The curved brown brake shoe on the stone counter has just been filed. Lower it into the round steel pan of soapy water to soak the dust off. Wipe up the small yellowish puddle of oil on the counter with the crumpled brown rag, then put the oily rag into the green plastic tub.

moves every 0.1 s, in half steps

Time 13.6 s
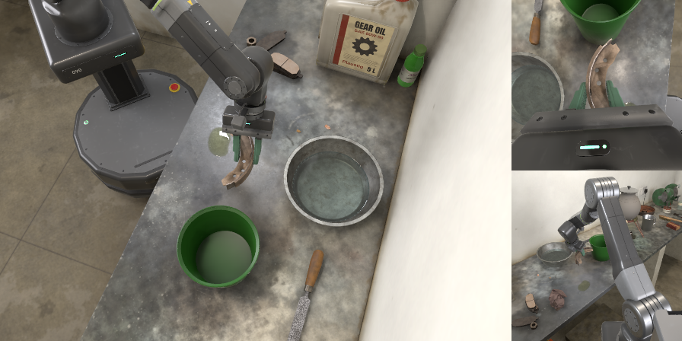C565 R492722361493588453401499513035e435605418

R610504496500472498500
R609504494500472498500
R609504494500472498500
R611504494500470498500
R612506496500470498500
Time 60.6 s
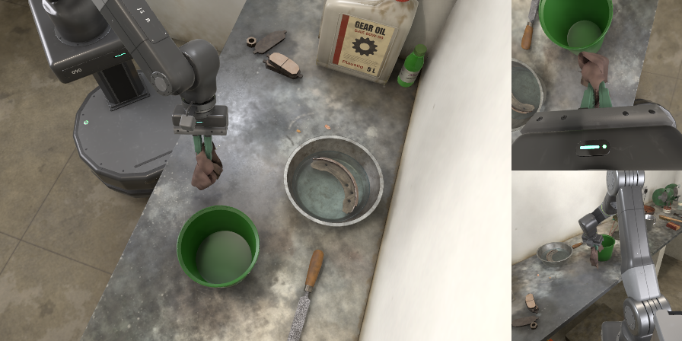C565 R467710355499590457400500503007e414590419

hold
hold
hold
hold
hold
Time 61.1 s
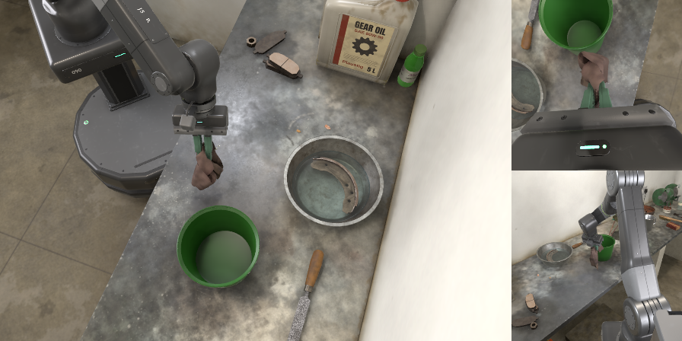C565 R467710355499590457400500503007e414590419

hold
hold
hold
hold
hold
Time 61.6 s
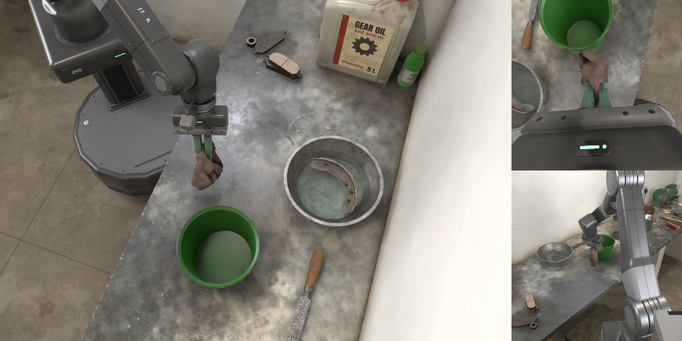C565 R466710355499590457400500503007e414590419

hold
hold
hold
hold
hold
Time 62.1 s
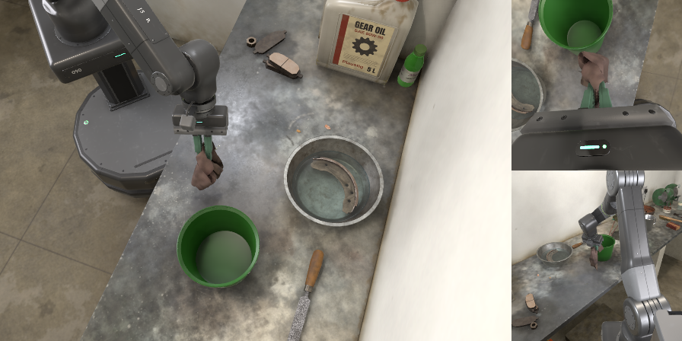C565 R466710355499590457400500503007e414590419

hold
hold
hold
hold
hold
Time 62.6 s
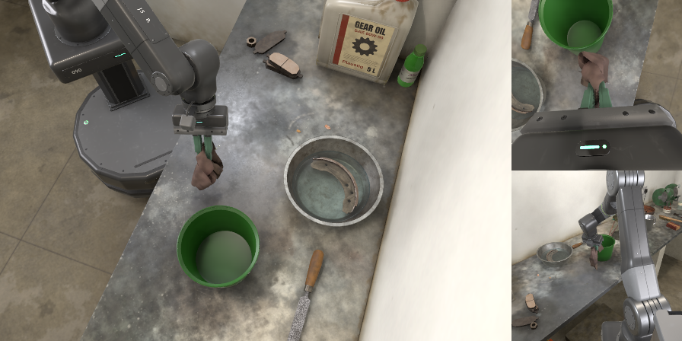C565 R466710355499590457400500503007e414590419

hold
hold
hold
hold
hold
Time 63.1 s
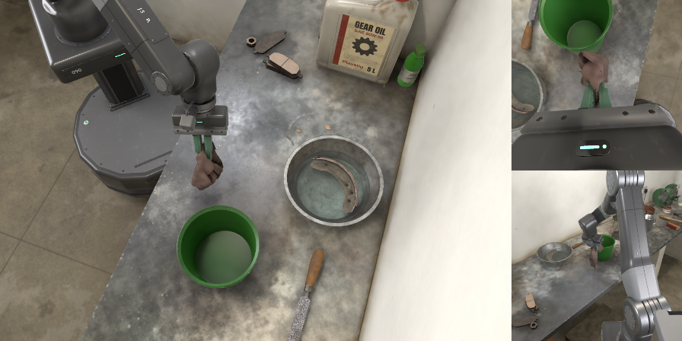C565 R466710355499590457400500503007e414590419

hold
hold
hold
hold
hold
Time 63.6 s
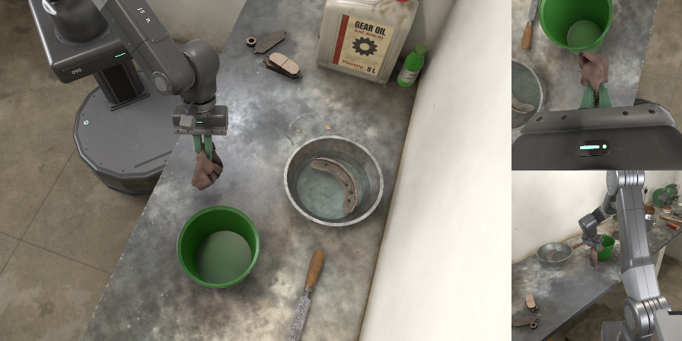C565 R466710355499590457400500503007e414590419

hold
hold
hold
hold
hold
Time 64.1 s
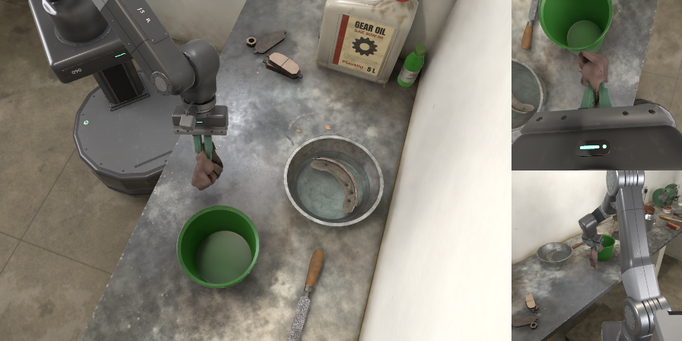C565 R466710355499590457400500503007e414590419

hold
hold
hold
hold
hold
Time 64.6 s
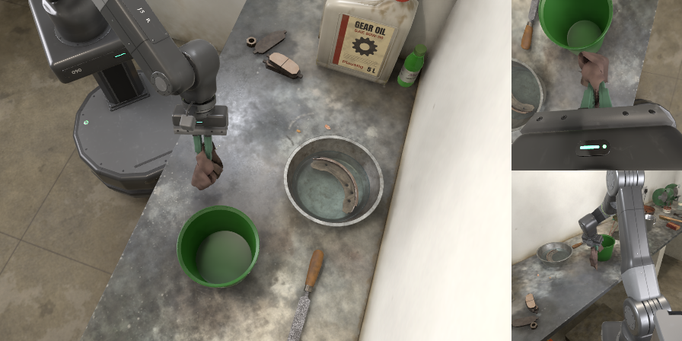C565 R466710355499590457400500503007e414590419

R499500506
R501512531500496500500
R501524559500490500500
R503534585498488500500
R503542598500486500500
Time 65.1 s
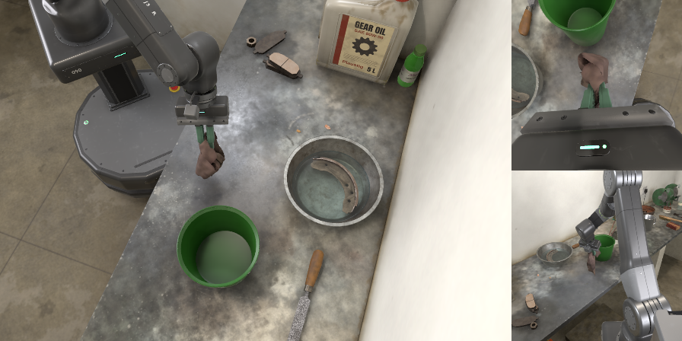C565 R467715366501590456400500497007e416589423

R502546602500484500500
R501550598500484500500
R503562587500486500500
R501578569502488500500
R498590539
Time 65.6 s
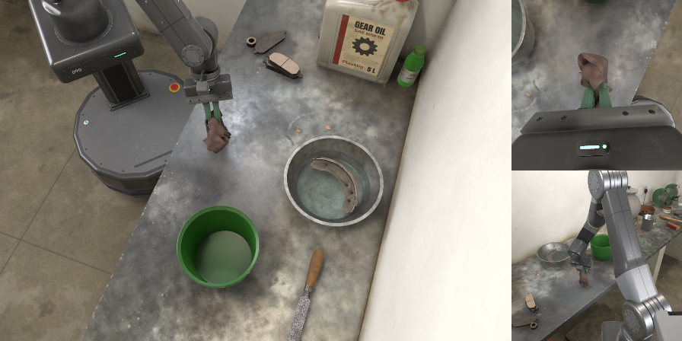C565 R468728388506590456401499485007e427592428

R498596511
R498590498
R495574497
R486546493
R480522484
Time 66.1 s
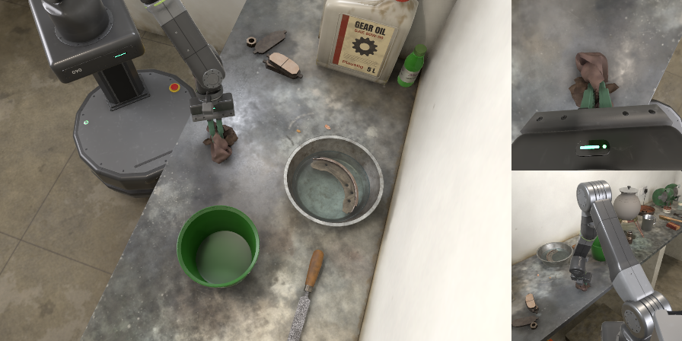C565 R467752391507590457401500483008e440607421

R484506475
R495502470
R511502475
R524502489
R525502509
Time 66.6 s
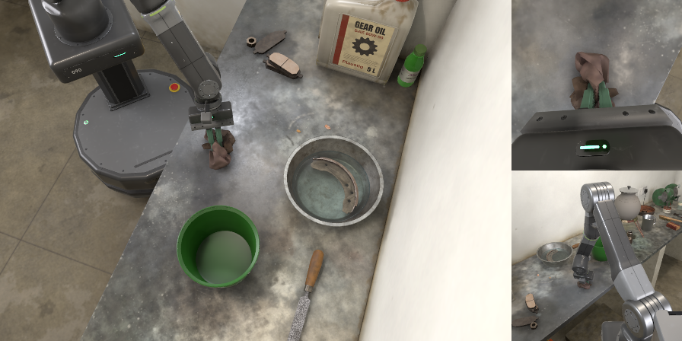C565 R468753385507590457401500483008e439609417

R516500525
R499500531
R481500527
R471500508
R473500488
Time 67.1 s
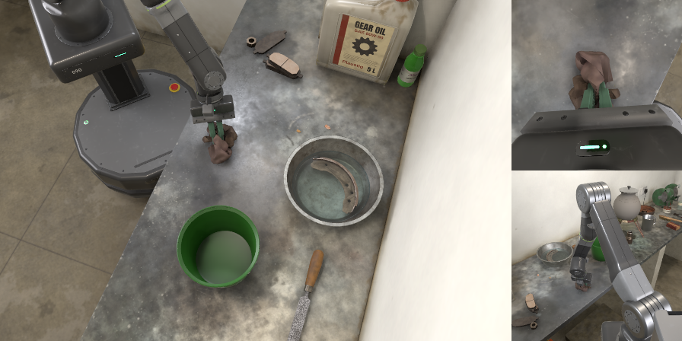C565 R467753390507590457401500483008e440608421

R484500475500500500500
R500500471
R516500482
R526500496
R522500518
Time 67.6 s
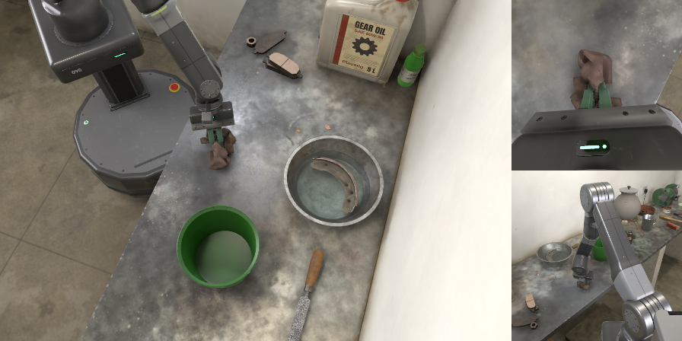C565 R468753385507590457401500483008e439609418

R511500530
R492500528
R476500520
R471500500
R476500483
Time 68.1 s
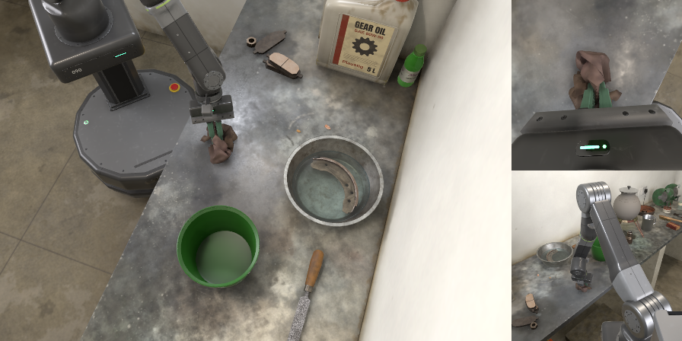C565 R467753390508590457402500483008e440608421

R490500472
R508500472
R521500485
R527500502
R518500506
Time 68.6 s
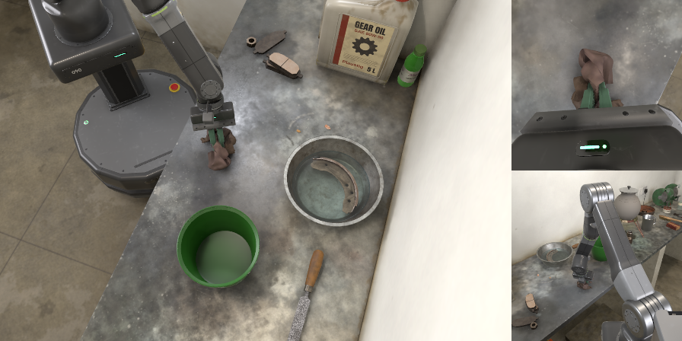C565 R469753385507590457401500483008e439609418

hold
hold
hold
R500476492500502500500
R500446484500506500500
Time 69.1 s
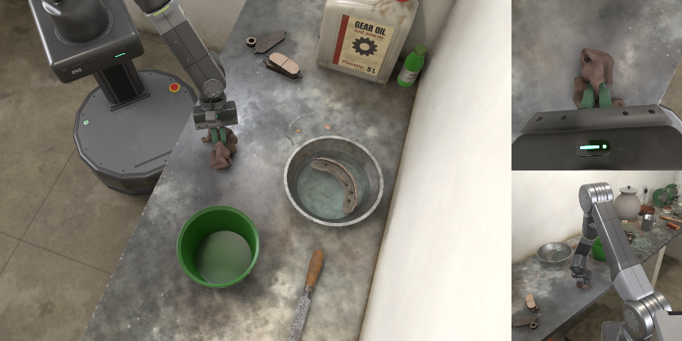C565 R470751385507590457401499483007e439608418

R500418473502510498500
R499402467502512500500
R498394462502512500500
R499394459502512500500
R500396453502514500500
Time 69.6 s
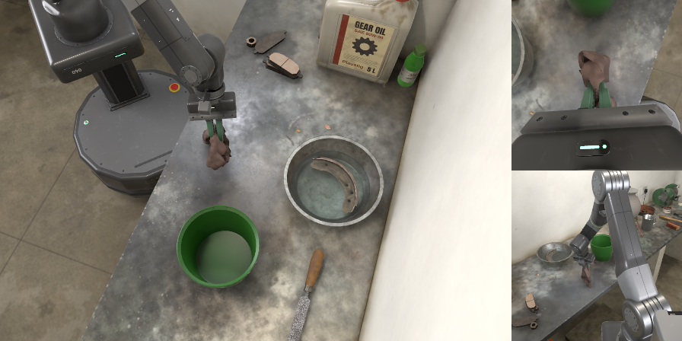C565 R470729377503590457400500493007e424593422

R500400447500514500500
R499404441500514500500
R500406436502514500500
R500408434502514500500
R499412431500514500500
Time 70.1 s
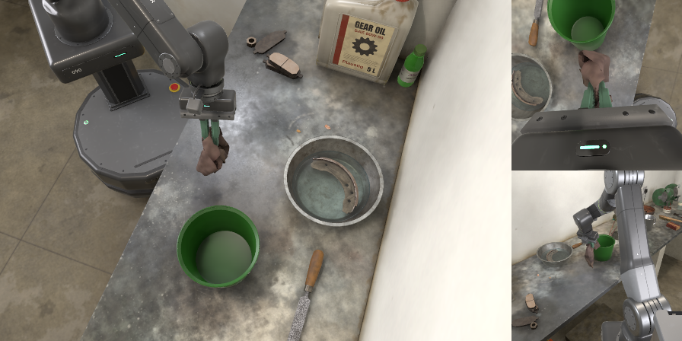C565 R471701360497591459400500507007e413587424

R502418424500514500500
R501428414500514500500
R500444406500514500500
R500456400502514500500
R499470394502514500500
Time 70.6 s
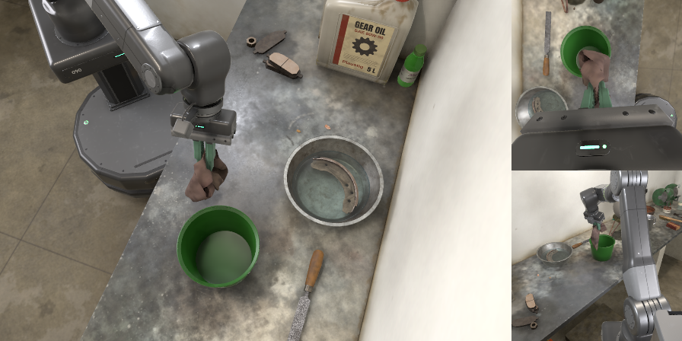C565 R471684336492592461402500519007e412591415

R500484391500514500500
R498494392500514500500
R500496398500512500500
R498498418498510500500
R498498445498506498500
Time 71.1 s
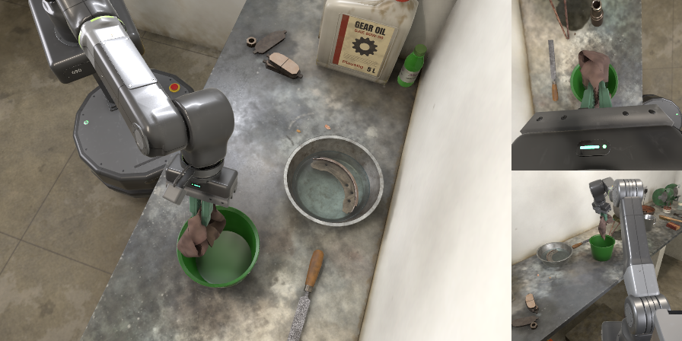C565 R472682309487592463405499531007e417608398

R498496474
R498498492
hold
hold
R498498500500502500500
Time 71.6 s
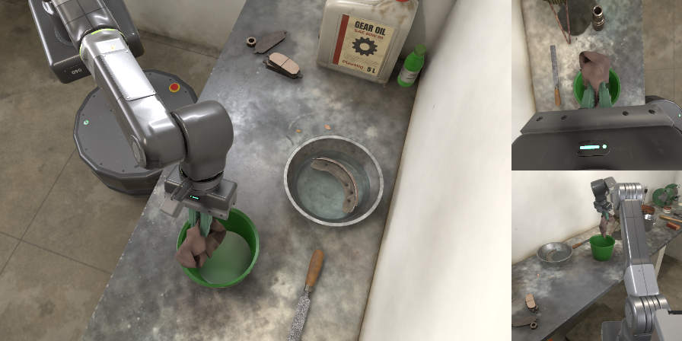C565 R472682305488592463405500531007e417611395

hold
hold
hold
hold
hold
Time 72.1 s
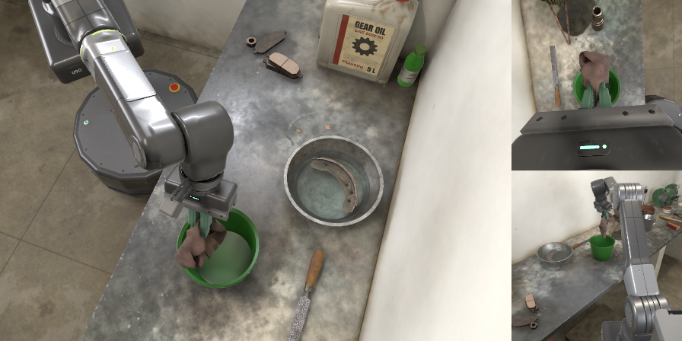C565 R472682305488592463405500532007e417611395

hold
hold
hold
hold
hold
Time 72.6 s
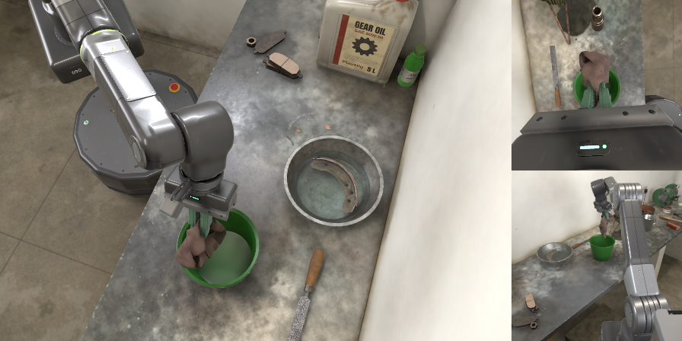C565 R472682305488592463405500532007e417611395

hold
hold
hold
hold
hold
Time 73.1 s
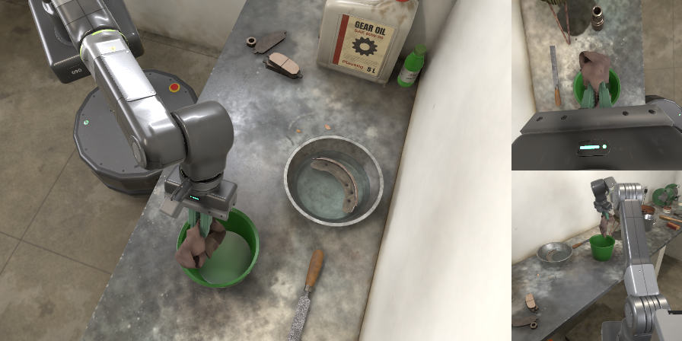C565 R472682305488592463405500532007e417611395

hold
hold
hold
hold
hold
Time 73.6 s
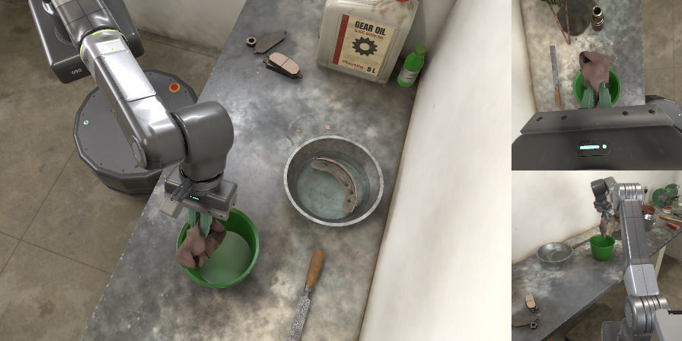C565 R472682305488592463405500532007e417611395

hold
hold
hold
hold
hold
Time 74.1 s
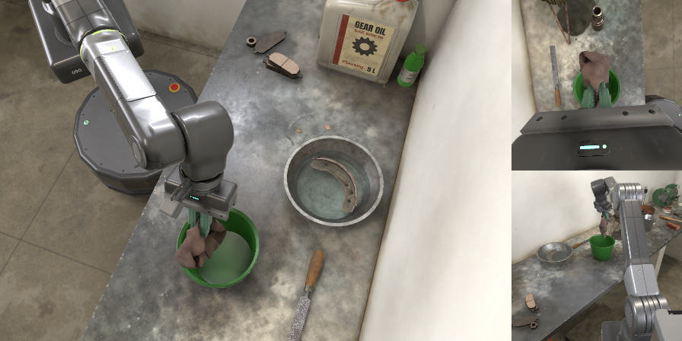C565 R472682305488592463405500532007e417611395

hold
hold
hold
hold
hold
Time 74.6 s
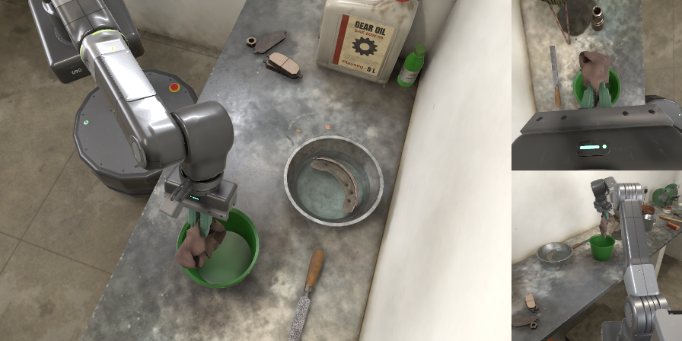C565 R472682305488592463405500532007e417611395

hold
hold
hold
hold
hold
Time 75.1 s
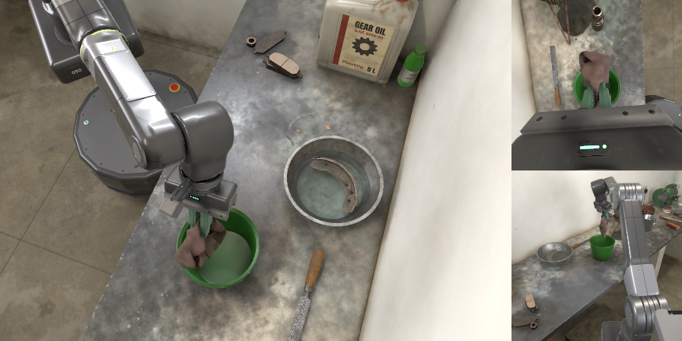C565 R472682305488592463405500532007e417611395

hold
hold
hold
hold
hold
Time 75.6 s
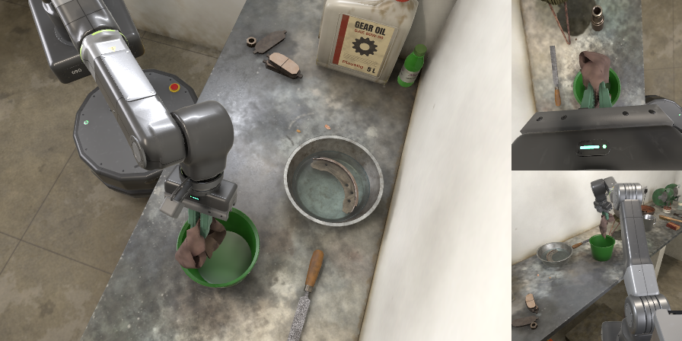C565 R472682305488592463405500532007e417611395

hold
hold
hold
hold
hold
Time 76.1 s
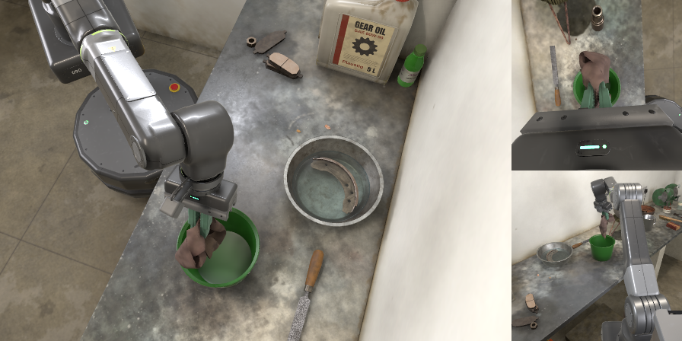C565 R472682305488592463405500532007e417611395

hold
hold
hold
hold
hold
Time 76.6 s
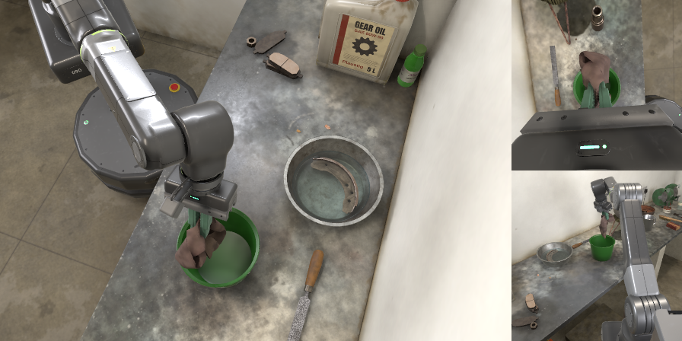C565 R472682305488592463405500532007e417611395

hold
hold
hold
hold
hold
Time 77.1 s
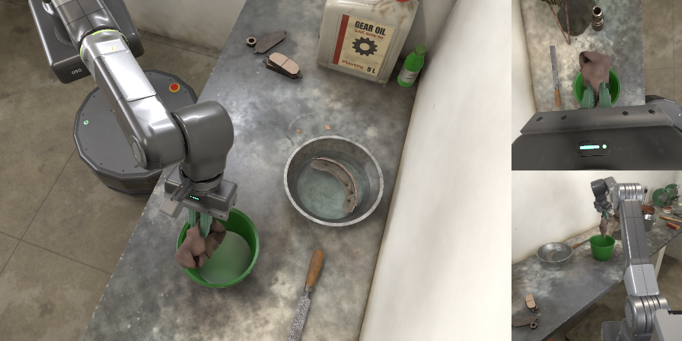C565 R472682305488592463405500532007e417611395

hold
hold
hold
hold
hold
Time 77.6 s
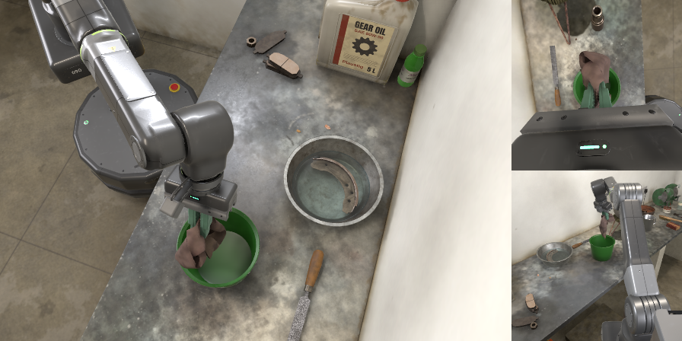C565 R472682305488592463405500532007e417611395

hold
hold
hold
hold
hold
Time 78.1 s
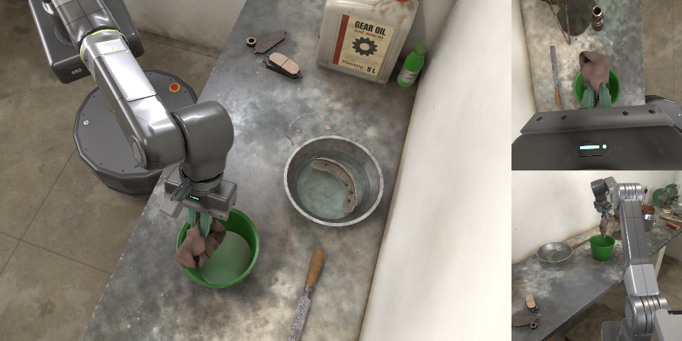C565 R472682305488592463405500532007e417611395

hold
hold
hold
hold
hold
